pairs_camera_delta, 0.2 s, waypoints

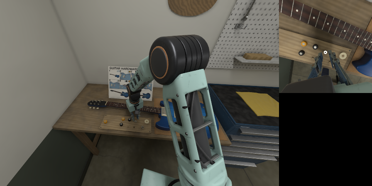R -29 181 728, 1 74 67, 90 -30 32, 26. Base. Head 15 42. Camera 687, 0 -74 -67

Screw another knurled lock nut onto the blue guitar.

position x=+1 y=+13 z=+11 rotation rx=+0.1 ry=+0.0 rz=+0.1 | base forward=+0 left=+0 turn_left=+0.0
